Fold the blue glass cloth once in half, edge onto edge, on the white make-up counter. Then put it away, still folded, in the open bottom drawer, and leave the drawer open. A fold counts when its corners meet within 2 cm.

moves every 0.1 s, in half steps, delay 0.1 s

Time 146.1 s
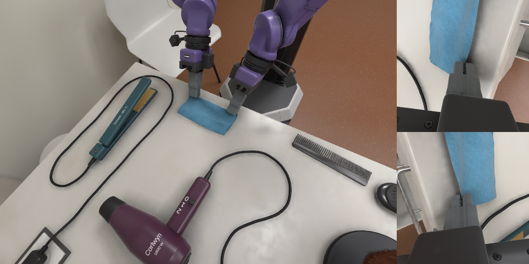C563 R483617340483583447455446429002e449531428 L509617323460583462544554572002e580503346

L500500500
R500500500500500500513 L501500499500500500513
R500496500 L501496499
R500492500 L500492500
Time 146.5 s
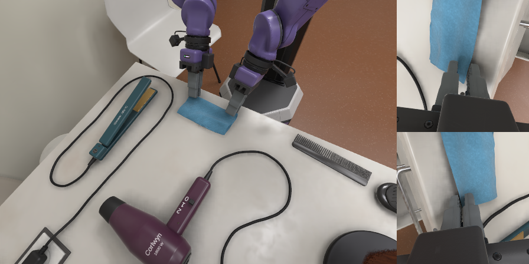C563 R483617340483583447455446429015e449531428 L510617323460583462544554571015e580503346

R501490501 L501490501
R501490504 L503490503
R503480509 L507480507
R504466513500500497505 L515464513500500500503
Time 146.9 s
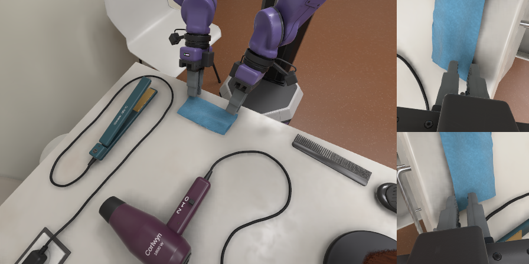C563 R483616340483583447455446429015e449530428 L510616323460583462544554571015e581502346

R503462511500502489500 L537448515506496497500
R501468507500502477500 L561438513513492496500
R497482497502504467500 L588446509523486492500
R494492489503506460505 L610458510530484488500
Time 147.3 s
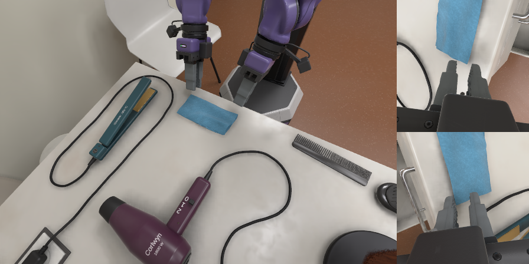C563 R484610342489584447451450429020e447527432 L516607325462585464543551575018e585494349

R492498483502506456500e484518527 L623474508533480488500e550432540
R490500482502506456500e486524525 L630484510533478488500e599464495
R490502482500506455500 L631494514534478489500e643498455
R492502480502506456504 L631500517535480488500
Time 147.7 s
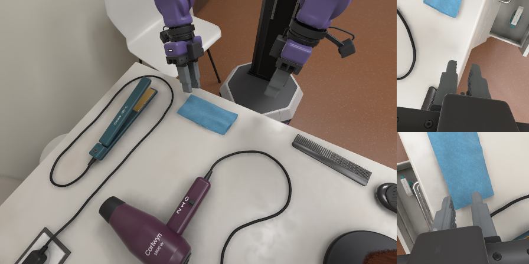C563 R482610339511585449436467431025e444530437 L539602327472593478535532588018e600482353

R492504480502508456500 L616502518533484488500
R490504482500508458500 L592504517527488490500
R489504483499508456500 L561502513518492493500
R489504483500506458503
